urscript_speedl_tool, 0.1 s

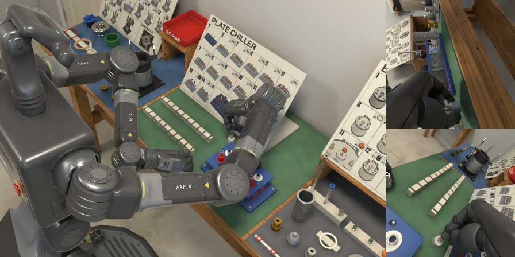R 126 1036 922, -1 100 0, -77 -1 64, 0, tips 15 60 116, 22 44 123, 5 41 120, -10 43 56, -22 42 51. L -21 1079 817, 41 61 67, -87 4 49, 7, tips 16 -31 125, 16 -62 126, 7 -44 68, -10 -42 61, -22 -41 54. Base. Camera 1103, 0 75 67, 100 0 0

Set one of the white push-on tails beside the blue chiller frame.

speedl(in_tool([0.000, 0.000, 0.000, 0.00, 0.00, 0.00]), a=5) # right
rq_move(255) # right
set_thumb([0.000, 0.000, 0.000]) # right
set_index([0.000, 0.000, 0.000]) # right
set_middle([0.000, 0.000, 0.000]) # right
set_ring([0.000, 0.000, 0.000]) # right
set_little([0.000, 0.000, 0.000]) # right
speedl(in_tool([0.009, 0.000, 0.006, 0.00, 0.00, 0.00]), a=5) # left
rq_move(255) # left
set_thumb([0.000, 0.000, 0.000]) # left
set_index([0.000, 0.000, 0.000]) # left
set_middle([0.000, 0.000, 0.000]) # left
set_ring([0.000, 0.000, 0.000]) # left
set_little([0.000, 0.000, 0.000]) # left
set_base([0.000, 0.000, 0.00])
